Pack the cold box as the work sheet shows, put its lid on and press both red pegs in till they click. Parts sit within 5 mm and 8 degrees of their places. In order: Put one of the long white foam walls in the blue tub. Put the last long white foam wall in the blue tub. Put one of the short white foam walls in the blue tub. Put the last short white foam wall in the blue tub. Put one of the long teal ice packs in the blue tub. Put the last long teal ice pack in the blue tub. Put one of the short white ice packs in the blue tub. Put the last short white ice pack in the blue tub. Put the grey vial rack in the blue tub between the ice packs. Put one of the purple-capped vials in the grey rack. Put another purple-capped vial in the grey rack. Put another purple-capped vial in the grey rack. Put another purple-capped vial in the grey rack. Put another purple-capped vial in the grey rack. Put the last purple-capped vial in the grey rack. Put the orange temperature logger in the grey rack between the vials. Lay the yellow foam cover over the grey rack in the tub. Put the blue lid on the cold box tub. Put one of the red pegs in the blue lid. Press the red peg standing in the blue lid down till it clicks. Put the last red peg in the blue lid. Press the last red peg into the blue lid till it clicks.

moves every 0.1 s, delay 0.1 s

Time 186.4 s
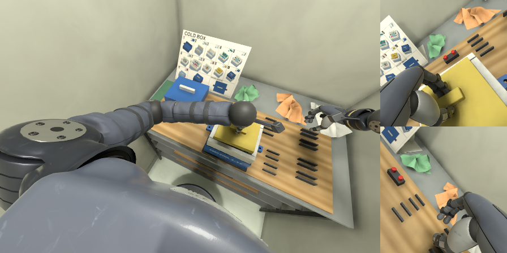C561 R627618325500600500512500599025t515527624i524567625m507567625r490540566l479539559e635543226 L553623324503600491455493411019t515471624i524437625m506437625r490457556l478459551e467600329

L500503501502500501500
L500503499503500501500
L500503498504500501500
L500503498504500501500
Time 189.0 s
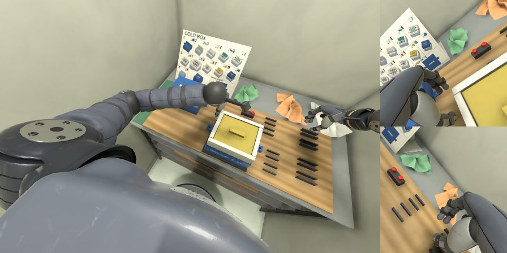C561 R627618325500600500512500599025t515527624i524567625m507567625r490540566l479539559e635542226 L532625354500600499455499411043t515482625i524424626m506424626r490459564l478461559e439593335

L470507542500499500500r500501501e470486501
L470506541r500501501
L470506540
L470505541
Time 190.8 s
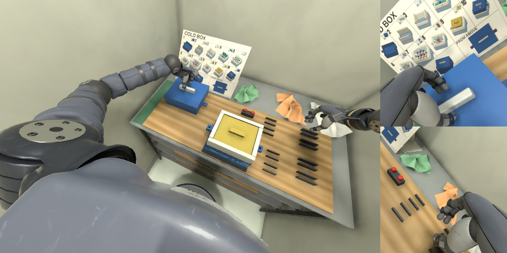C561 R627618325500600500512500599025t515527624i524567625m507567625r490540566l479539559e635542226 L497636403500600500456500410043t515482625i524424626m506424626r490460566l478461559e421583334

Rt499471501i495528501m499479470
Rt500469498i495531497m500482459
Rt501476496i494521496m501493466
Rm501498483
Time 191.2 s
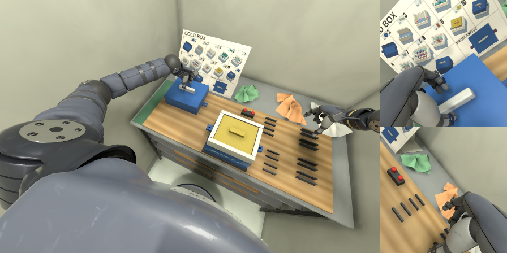C561 R627618325500600500512500599060t515496625i519600626m506543587r490540566l479539559e635542226 L497636403500600500456500410043t515482625i524424626m506424626r490460566l478461559e421583335

Rm501499494
Rm500500497
L500500500t500497500i500503500m500503500
L499509499t500494500i500506500m500506500
L498519499
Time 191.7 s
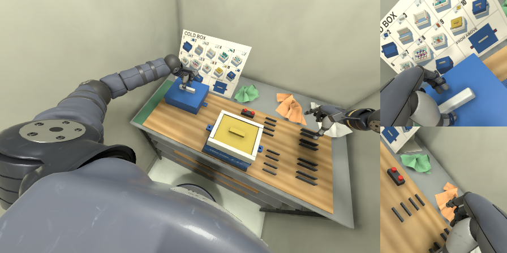C561 R627618325500600500512500599072t515488623i515606624m506543575r490540566l479539559e635542226 L497636404500600500456500410040t515481625i524426626m506426626r490460566l478461559e421583334

L498520499t499495500i500506500m500506500
L499515499t499495500i500506500m500506500
L499508499t500495500i500506500m500506500
Lt500495500i500506500m500506500
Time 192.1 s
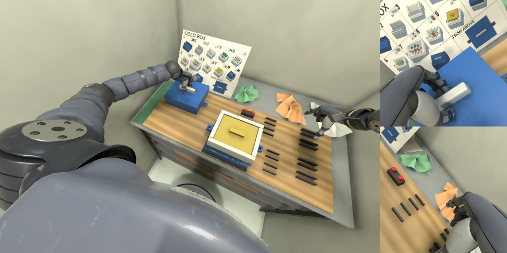C561 R627618325500600500512500599072t515488623i515606624m506544575r490540566l479539559e635542226 L497644403500600500456500410026t515475625i524434626m506434626r490460566l478461559e422585333

Lt500494500i500506500m500506500
L500500500t500494499i499501499m500501499
Lt500494499
Lt500496499i499504499m500503499
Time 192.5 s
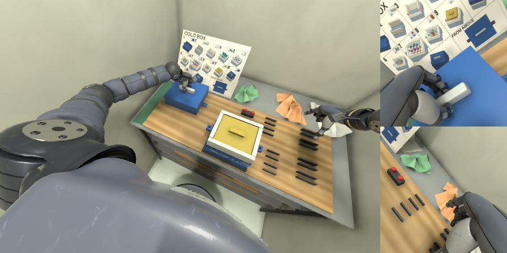C561 R627618325500600500512500599072t515488623i515606624m506544575r490540566l479539559e635542226 L496644403500600500456500410016t515470625i524438626m506438626r490460566l478461559e422585333

Lt501486496i499510498m500509497r500500498l501500499
Lt503477491i498515496m499514495r500500497l501500497
Lt503472489i498515495m499514494
L500495500t503472488r500500497l501500497
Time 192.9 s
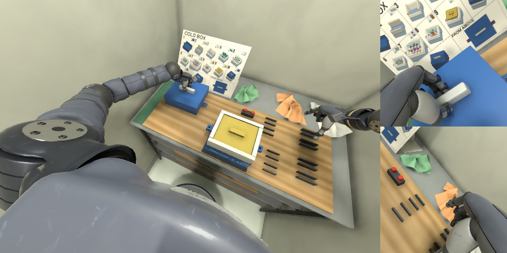C561 R627618325500600500512500599072t515488623i515606624m506544575r490540566l479539559e635542226 L496644403500600500456500410013t515468624i524440625m506440625r490460564l479461557e422585333

L499482499r500500497
L500465499l501499498
L502451496m499514494r500500497l500500498
L507445490
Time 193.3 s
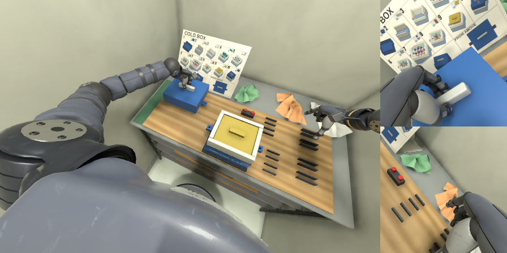C561 R627618325500600500512500599072t515488623i515606624m506544575r490540566l479539559e635542226 L496637402500600500457500410012t515467624i524440626m506440625r490460561l479461555e420583334

L513448481500500499500i497515494m499514493r500499497l500500498e496483506
L519455472500501499500
L524467464
L527477459t503473489r499499499l500499499
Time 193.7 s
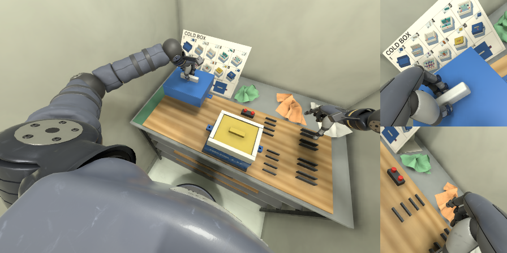C561 R627618325500600500512500599072t515488623i515606624m506544575r490540566l479539559e635542226 L503613393501600501456501410012t515467624i524440626m506440625r490459558l479460552e419576337

L529484456500500500500
L530488455500500499500
L530491455r500499499l500499499
L529492456e526506507
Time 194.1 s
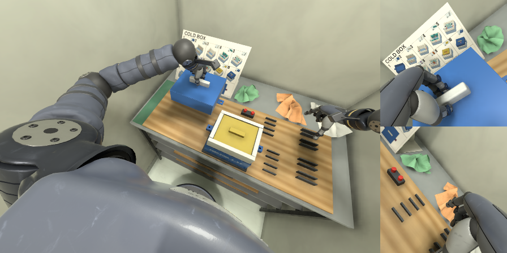C561 R627618325500600500512500599072t515488623i515606624m506544575r490540566l479539559e635542226 L514608376502600501456502410012t515467624i524440626m506440625r490458557l478459552e424578338

L530492456e530505507
L531491456500501500500e535506506
L532491455e539507505
L531492455e543507503
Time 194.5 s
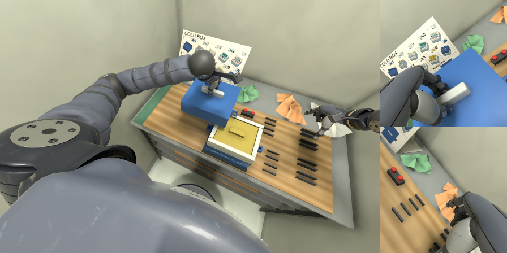C561 R627618325500600500512500599072t515488623i515606624m506544575r490540566l479539559e635543226 L529604354502600501455502411012t515467624i524440626m506440625r490458556l478458551e442582341

L531490455500500499500e547505501
L532490455e549503499
L532492456e549493500
L530497460e542483503
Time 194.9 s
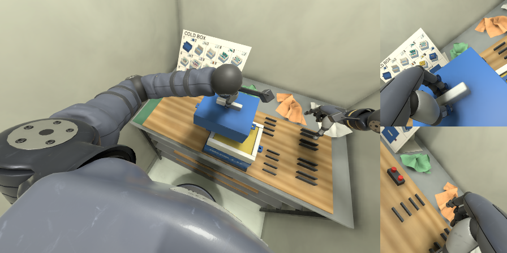C561 R627618325500600500512500599072t515488623i515606624m506544575r490540566l479539559e635542226 L541601337503600501455503410012t515467624i524440626m506440625r490458556l478458551e458584341

L522507470e529485502
L513513481e515492501
L505508491e505497501
L500501498500501499500
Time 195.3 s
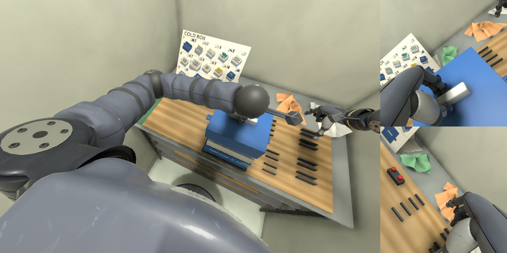C561 R627618325500600500512500599072t515488623i515606624m506544575r490540566l479539559e634543226 L550603323503600502455503411012t515467624i524440626m506440625r490458556l478458551e471578342

hold
hold
hold
L498508499501500498500
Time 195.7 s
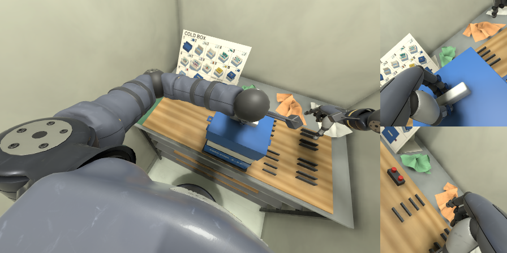C561 R627618325500600500512500599072t515488623i515606624m506544575r490540566l479539559e635542226 L551604323504600502455503411012t515467624i524440626m506440625r490458556l478458551e472578341

L497515498502499496500
L497514498501499496500
L500509499501500497500
L503506501t503474489i497516493r500499499
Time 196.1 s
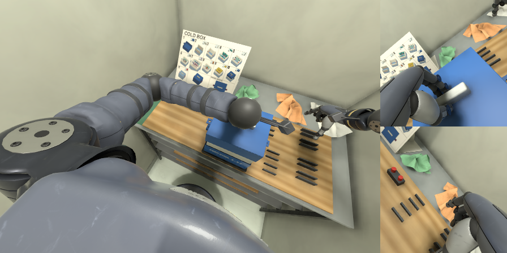C561 R627618325500600500512500599072t515488623i515606624m506544575r490540566l479539559e635542226 L550608322508600503456506411012t515467624i524440626m506440625r490458556l478458551e469581341

L505503502
L505502501499500502500
L503502501499500503500
L502503501499500503500
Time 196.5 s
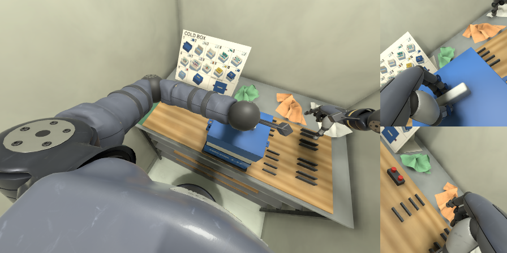C561 R627618325500600500512500599072t515488623i515606624m506544575r490540566l479539559e635542226 L552611323507600503456506411012t515468624i523441625m505440625r490457556l478458551e470582340

L502504500499500503500
L501507500499500503500
L501511501499500502500
L500516500
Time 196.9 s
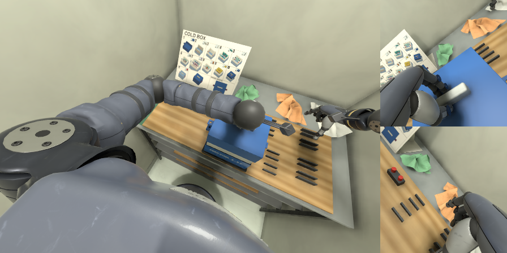C561 R627618325500600500512500599072t515488623i515606624m506544575r490540566l479539559e635542226 L553614323503600502455503411012t515468624i523441625m505440625r490457556l478458551e471583339

L499519500e495506498
L498517500e496504499
L499512500
L499506500
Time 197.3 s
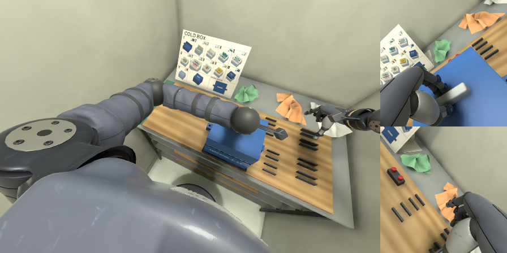C561 R627618325500600500512500599072t515488623i515606624m506544575r490540566l479539559e635542226 L553622323502600501455502411012t515468624i523441625m505440625r490457556l478458551e469585338

hold
hold
hold
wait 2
R491507511500502501500t500513502i500493502 Lt502484495i499510497m500508497
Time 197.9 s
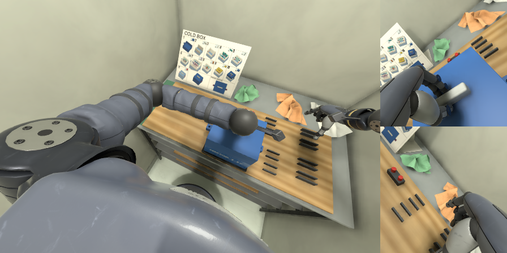C561 R627618325500600500512500599072t515488623i515606624m506544575r490540566l479539559e635542226 L552623323503600501455502411012t515468624i523441625m505440625r490457556l478458551e469585338

R482516522500505503500t500518502i500488502 Lt500497499i500502499m500502499
R475522531500507504500t500516501i500489501e492508538 Lt500501500i500499500m500499500
R473526536501508504500t500512500i500488500 L500497500t500502500i499498500m500498500
R471527537501509503500t500513500i500489500 L500486500t500503500i499497500m500497500
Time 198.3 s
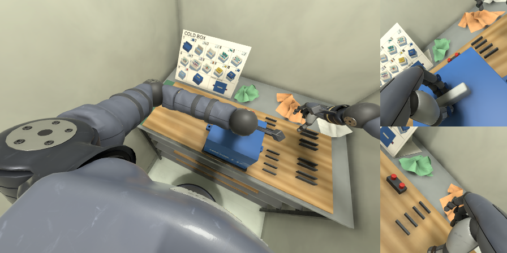C561 R618627338494600501521500598047t515506624i515592625m506544575r490540566l479539559e631547241 L553622323502600501455502411017t515470624i524439625m506438625r490457556l478458551e469585338

R470527536501509504500t500508500i500488500 L497474502t500505500i500494500m500494500r500501501l500501501
R470527536502509504500t500506500i500488500 L486477517500503501500t500513500i500487500m500487500r500501502
R470529535502509504500t500503500i500496500e476525538 L476487533500506501500t500511500r500502506l501502505
R469529536502509503500i500496500e472525537 L471494542499507500500t500507500i500492500r500501504l501501504
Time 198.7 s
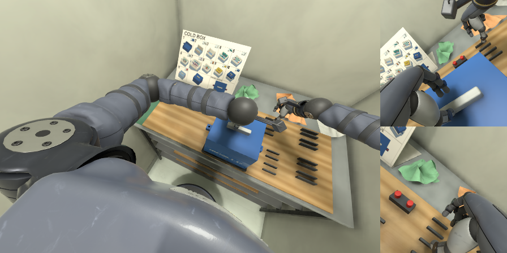C560 R604640354488599503534501594031t515515625i515578626m506544575r490540566l479539559e622557260 L547614331502600501451502413039t515481624i523427625m506427625r490458558l478460553e461580343

R469528536502509503500t500498500i500499500e469526534 L469498544499507500500r500503504
R473523530502507503500t500503499i500493499m500500499r500500499 L470501543500507500500m501499500r500502503l500500502
R481517522502505502500t500501500i500499500m501500500r500501500 L472502542500507501500r500501503e454486500
R491508512502503501500t500507499i500494499m500500499 L472503541500507501500r500500502l500500502e457484498
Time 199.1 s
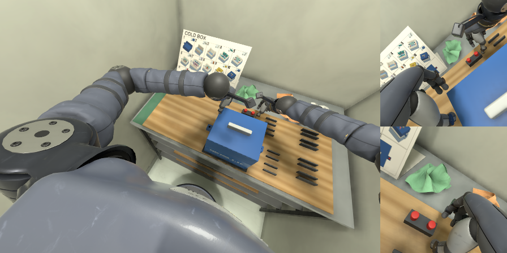C561 R594649366484599506543501590027t515517624i515574625m506543574r490540566l479539559e613565269 L536614347501600500443501418044t514483624i523424625m506425625r490461563l478460556e445576344

Rt499500500i500502500m500500501r500500501 L470503542500507500500r500500502l500500502
L469502543500506500500r500500502
L470501542500506500500r500499501l500500502
L471501541500507500500r500499501
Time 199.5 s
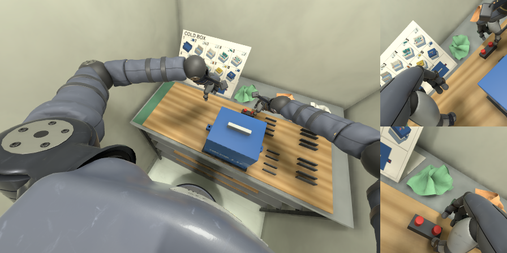C561 R592651368484598508545500589026t515518624i515575625m506543575r490540566l479539559e609568272 L523615366500600500435500424044t515483624i523424625m507424625r490461565l478461558e427571342

R500500500 L473503539500507500500l501500501
L479506531500506500500
L486508522500504500500
L492506512501502500500
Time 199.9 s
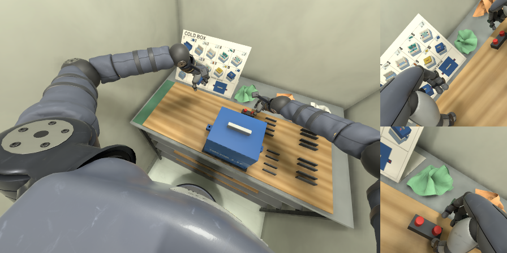C561 R592651368484598508545500589027t515518624i515576625m506543575r490540566l479539559e609568272 L512617383500600499428500431044t515483624i523424625m507424625r490460566l479461560e418567339

hold
hold
hold
hold
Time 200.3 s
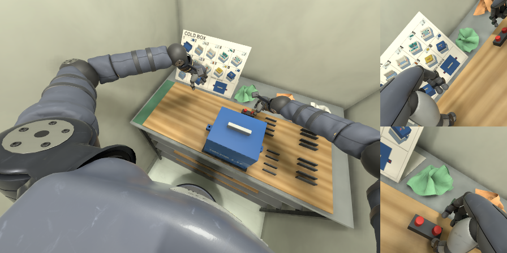C561 R592651368484598508545500589027t515518624i515576625m506543575r490540566l479539559e609568272 L511618384500600500427501431044t515483624i523424625m507424625r490460566l479461560e418567339

hold
Lt501503501i500495501m499504498
Lt500512502i497486502m498518488
Lt500522500i495478500m499530468
Lt500524498i493479498m500525458
Lt500517497i494484497m501512465
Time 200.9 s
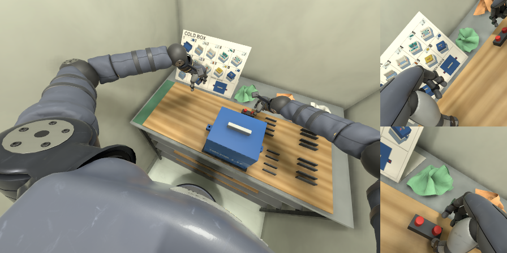C561 R592651368484598508545500589027t515518624i515576625m506543575r490540566l479539559e609568272 L511618384500600500427500431053t515495626i521410627m505444611r490460566l479461560e418568339

Lm501502485
Lt500503499m501501494
Lm500500496
R500501500t500504500i499497500
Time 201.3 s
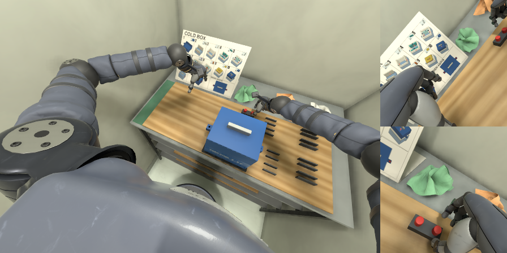C561 R592651368484598508545500589027t515518624i515576625m506543575r490540566l479539559e609568272 L511618384500600500427500431071t515511623i515396624m506456578r490460566l479461560e418568339

R501507500t500505500i499496500
R501513500i500496500
R501513500t500504500i500496500
R501509500t500503500i500496500
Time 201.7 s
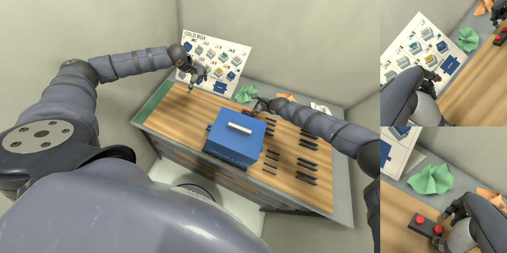C561 R593653368484598508545500589022t515522624i515573625m506543575r490540566l479539559e608570273 L511618384500600500427501431072t515512623i515396624m506456574r490460566l479461560e418568339

R501504500t500503500i500496500
Rt500503500i500496500
Rt500503500i500496500
Rt500504500i500496500
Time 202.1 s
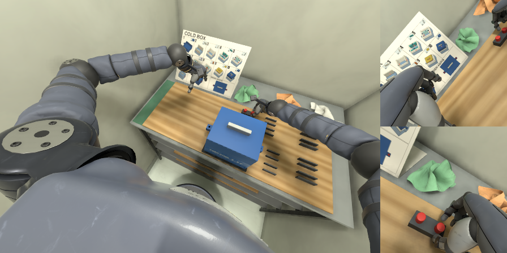C561 R593656368484598508545500589016t515525624i515569625m506543575r490540566l479539559e607571273 L511618384500600500427500431072t515512623i515396624m506456574r490460566l479461560e418568339

Rt500504500i500496500
Rt500504500i500496500
Rt500504500i500496500
Ri500495500
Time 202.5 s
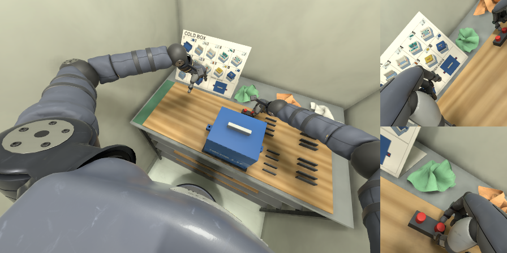C561 R593656368484598508545500589009t515530624i515564625m506543575r490540566l479539559e607571273 L511618384500600500427500431072t515512623i515396624m506456574r490460566l479461560e418568339

Rt500504500i501495500
Rt500501500i500499500m500500499
Rt500507498i501493498m500500498r500500499l500500499
R500494500t501513495i502487495m500500497r500500497l500500497 L507503499499499500500t500487501i500508501
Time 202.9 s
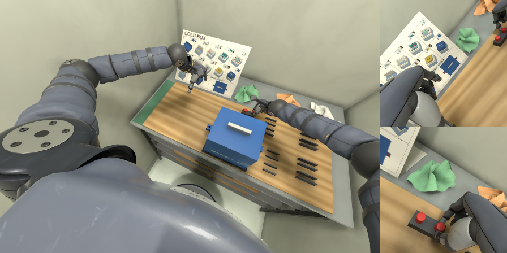C561 R593656368484598508545500589006t515531625i516561626m506543575r490540566l479539559e607571273 L511618384500600500427500431072t515512623i515396624m506456574r490460566l479461560e418568339

R499483500t502517494i503484494m500500497 L518508497499498500500t500484501i500512501
R500471499m500500497r500500497 L530514495499496499500t500486501i500512501
R501462496t502517495i503484494m500500497r500500497l501501498e515475495 L539518494498495498500t500488500e533513508
R501457490i502484494m500500497l501501498e518470490 L544519493498494498500t500486500i500508499e538514508
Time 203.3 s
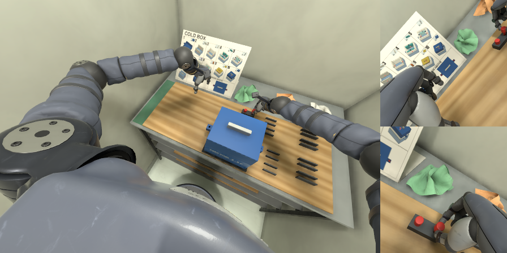C561 R593649368484598508545500589004t515533624i516560625m506544571r490540563l479539557e610568272 L519621382501600499430500429050t515497624i515408626m506456574r490460566l479461560e424571341

R498455483m500500497r500500497l501501498e521471484 L545519493498493497500t500488500i500509500e540516505
R496457474m500500497r500500497l500500498e522474478 L544520493498493497500t500496500i500510500e541517502
R494461467499499500500e523476474 L545519494499494497500t500498500i500504500e543515500
R493468461m500500497r500501497l500500498e521480471 L545519493499494497500t500498500i500504500
